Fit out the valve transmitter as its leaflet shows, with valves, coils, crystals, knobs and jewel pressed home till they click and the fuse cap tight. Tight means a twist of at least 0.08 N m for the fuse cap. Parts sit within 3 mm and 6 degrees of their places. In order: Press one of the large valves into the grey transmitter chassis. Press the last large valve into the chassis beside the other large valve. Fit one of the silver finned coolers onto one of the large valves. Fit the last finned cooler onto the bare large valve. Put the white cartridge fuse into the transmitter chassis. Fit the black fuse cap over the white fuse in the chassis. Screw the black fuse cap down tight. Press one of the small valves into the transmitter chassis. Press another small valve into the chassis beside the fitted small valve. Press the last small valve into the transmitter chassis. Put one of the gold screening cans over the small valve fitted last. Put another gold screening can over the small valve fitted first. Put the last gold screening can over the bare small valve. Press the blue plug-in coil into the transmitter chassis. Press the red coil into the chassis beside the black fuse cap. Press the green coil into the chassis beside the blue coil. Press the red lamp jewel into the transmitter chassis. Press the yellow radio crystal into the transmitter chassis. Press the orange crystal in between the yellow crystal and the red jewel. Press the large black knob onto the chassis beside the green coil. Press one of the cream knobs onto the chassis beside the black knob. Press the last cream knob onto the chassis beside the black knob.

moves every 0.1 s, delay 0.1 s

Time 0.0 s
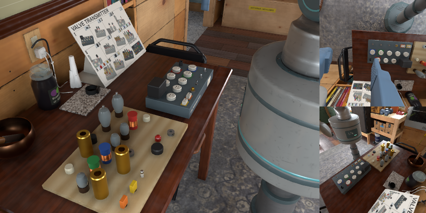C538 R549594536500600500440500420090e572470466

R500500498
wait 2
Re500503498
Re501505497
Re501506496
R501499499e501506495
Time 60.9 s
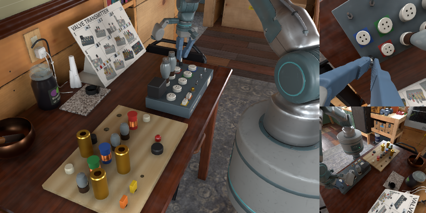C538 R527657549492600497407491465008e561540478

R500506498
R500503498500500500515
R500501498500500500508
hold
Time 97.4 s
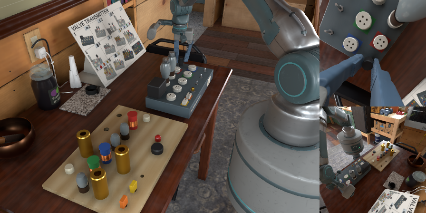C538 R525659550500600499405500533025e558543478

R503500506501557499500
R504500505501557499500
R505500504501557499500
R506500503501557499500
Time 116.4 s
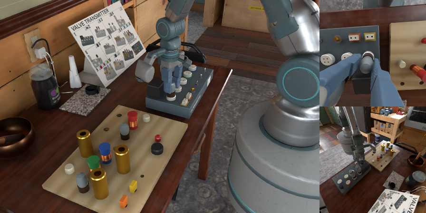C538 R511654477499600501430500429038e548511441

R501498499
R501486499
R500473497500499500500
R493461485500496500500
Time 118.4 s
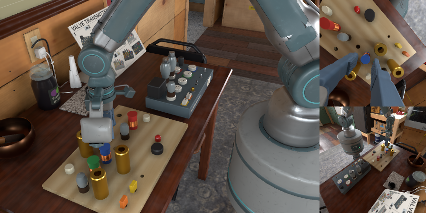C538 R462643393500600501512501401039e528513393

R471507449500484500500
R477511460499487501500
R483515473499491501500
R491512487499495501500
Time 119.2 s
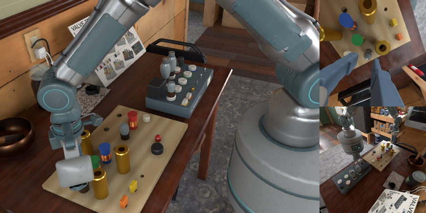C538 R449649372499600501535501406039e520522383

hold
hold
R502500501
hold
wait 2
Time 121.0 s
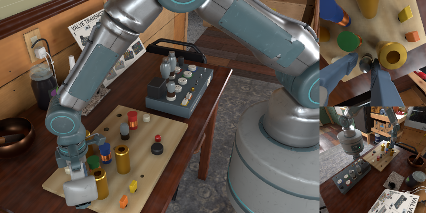C538 R449667373500600500535500406039e511532383

hold
hold
R501500500500500501461
hold
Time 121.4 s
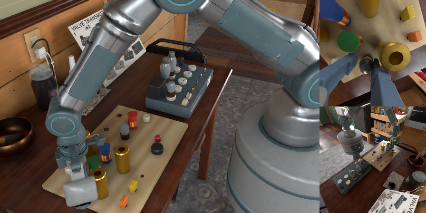C538 R449667374500600500535500406039e511532383

hold
hold
hold
hold
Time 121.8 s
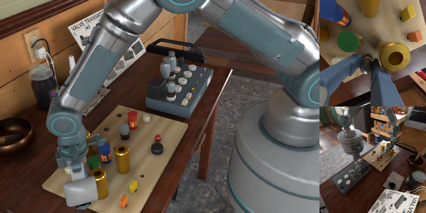C538 R449667374499600500535501406030e511532383

hold
R501495501
R501490501
R501485501
R501484501
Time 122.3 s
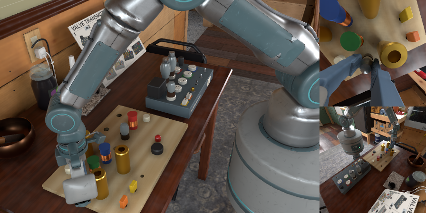C538 R449663374499600500535501406030e513530383

R501489501
R501496500
hold
R501500500
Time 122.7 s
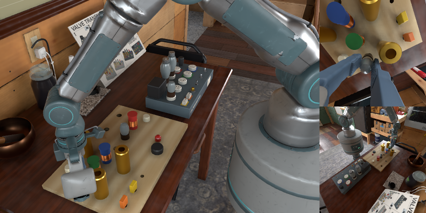C538 R448661374499600500535501406030e514528383

R502498500
R502485500
R504470502500501500500
R507456508500503500500
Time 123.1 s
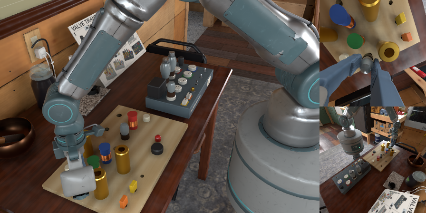C538 R449655374499600500535501406030e517524384

R512452518500506500500
R519459535500513500500
R527472549500518499500
R532485556500521499500
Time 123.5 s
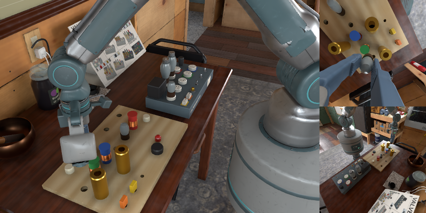C538 R456638387499600500519500402030e528512391

R534493556500522499500
R536498557501523500500
R538499560501523500500
R537498562501522500500
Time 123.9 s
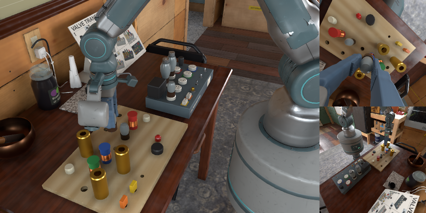C538 R470636410499600500487500401030e538505402

R536498563501522499500
R535497562501522499500
R535496561501522500500
R535495560501523500500
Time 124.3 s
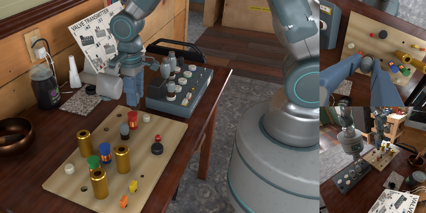C538 R486634439499600500453499412030e547502413

R535495559501523500500
R536496559501522499500
R536496559501522499500
R535497560501522499500
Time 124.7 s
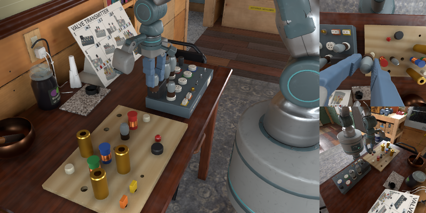C538 R499632460499600500430499428030e554500423

R534499561501522500500
R533501561501522500500
R532506559501522499500
R527523548501518499500
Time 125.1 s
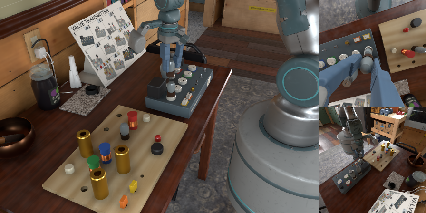C538 R513632484499600499411499454030e559502434

R521541535501513499500
R511547518502507499500
R504541506
R500524499
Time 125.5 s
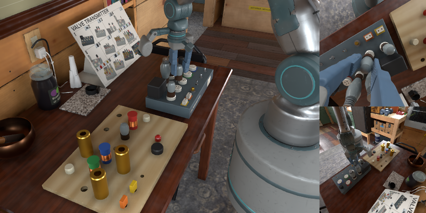C538 R518648494500600500406500465030e555511446

R500510498
hold
hold
hold
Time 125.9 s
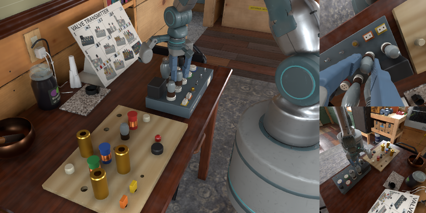C538 R518651493500600501406500465030e554512447

hold
R499500499
R499500498
hold
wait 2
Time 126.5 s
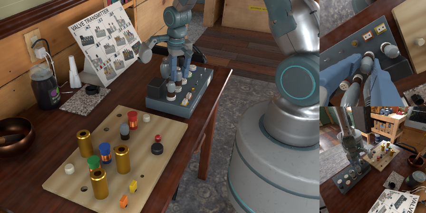C538 R518651493500600501406500465030e554512447

R499501500
R498502500
R499506500
R500509499
R501511499
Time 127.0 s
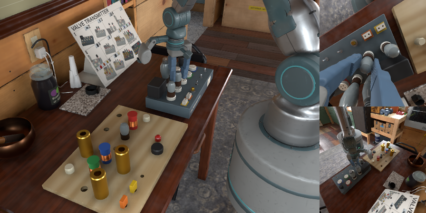C538 R517653494500600501406500465030e553513448

R501511499
R501508500
hold
hold
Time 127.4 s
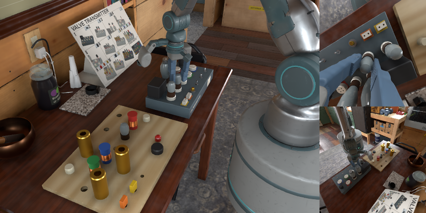C538 R517655494500600501406500465030e552514449

R500503500
R499502500500500500514
R499501500500500500507
hold
hold
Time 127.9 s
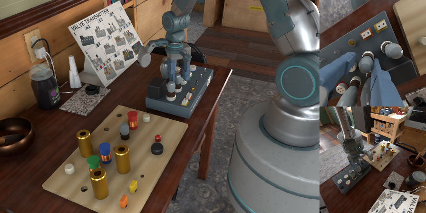C538 R517655494500600501406500465037e552515449

R501498499
R500486498
R499472496
R490462484501501501500
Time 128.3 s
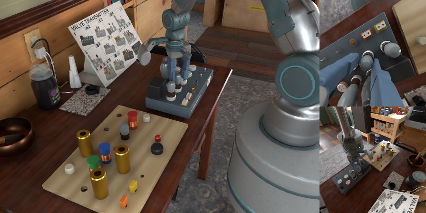C538 R517649494500600501406500465037e554511446

R480465471500502500505
R468480458500503500500
R462496451500504500500
R460507447499504500500
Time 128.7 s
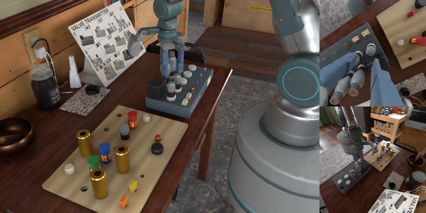C538 R505640479500600502405500469042e552506434

R461510446499504500497
R462512448499504501500
R461513450499504501500
R459513449499504501500
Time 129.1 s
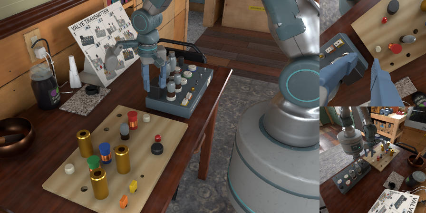C538 R489644458500600501403500474039e542508426

R458512447499504500500
R461514447499504500500
R466518452499504501500
R475524464
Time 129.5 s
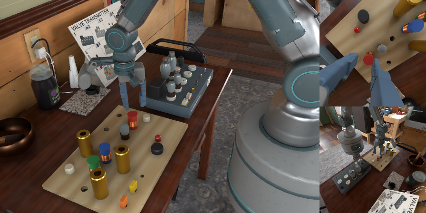C538 R472649437501600501402501480039e531513417

R484526478499501501500
R493518490
R498508497
hold
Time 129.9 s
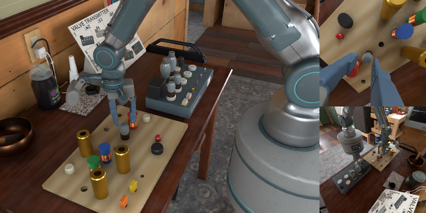C538 R468656431500600501402500481039e525518415

hold
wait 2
R502500501
hold
R502500501
